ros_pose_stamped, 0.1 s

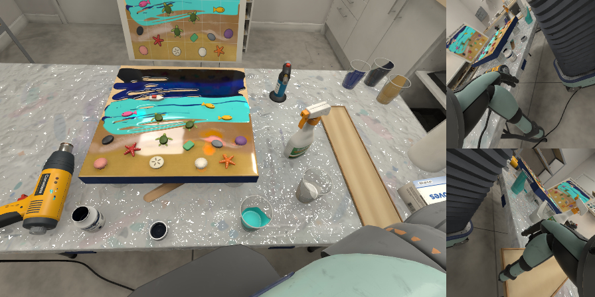R -6 -459 36, 11 6 -99, 89 44 13, 59, tips 13 -10 103, 13 86 105, 5 36 62. L 269 518 101, -7 -3 -100, -41 91 0, 81, tips 13 16 100, 18 -95 101, 3 -95 102. Base. Head -25 50. Camera 115 -31 612, 49 -27 -83, -42 -91 5
right_pose: {position: {x: -0.0064, y: -0.4587, z: 0.0361}, orientation: {x: 0.526, y: 0.848, z: 0.055, w: 0.034}}
right_gripper: {position: 0.0588}
right_thumb: {thumb_x: 0.0128, thumb_y: -0.0103, thumb_z: 0.1031}
right_index: {index_x: 0.0130, index_y: 0.0861, index_z: 0.1048}
right_middle: {middle_x: 0.0054, middle_y: 0.0362, middle_z: 0.0624}
left_pose: {position: {x: 0.2692, y: 0.5180, z: 0.1010}, orientation: {x: 0.210, y: -0.977, z: 0.008, w: 0.036}}
left_gripper: {position: 0.0806}
left_thumb: {thumb_x: 0.0131, thumb_y: 0.0162, thumb_z: 0.1001}
left_index: {index_x: 0.0177, index_y: -0.0951, index_z: 0.1010}
left_middle: {middle_x: 0.0034, middle_y: -0.0951, middle_z: 0.1025}
base: {forward: 0.0000, left: 0.0000, turn_left: 0.000}
head: {pan: -0.435, tilt: 0.874}

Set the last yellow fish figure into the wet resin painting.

right_pose: {position: {x: -0.0058, y: -0.4584, z: 0.0313}, orientation: {x: 0.526, y: 0.848, z: 0.055, w: 0.034}}
right_gripper: {position: 0.0598}
right_thumb: {thumb_x: 0.0128, thumb_y: -0.0105, thumb_z: 0.1031}
right_index: {index_x: 0.0131, index_y: 0.0893, index_z: 0.1034}
right_middle: {middle_x: 0.0055, middle_y: 0.0362, middle_z: 0.0625}
left_pose: {position: {x: 0.2691, y: 0.5182, z: 0.1010}, orientation: {x: 0.210, y: -0.977, z: 0.008, w: 0.036}}
left_thumb: {thumb_x: 0.0128, thumb_y: 0.0167, thumb_z: 0.0998}
left_index: {index_x: 0.0181, index_y: -0.0950, index_z: 0.1014}
head: {pan: -0.432, tilt: 0.873}
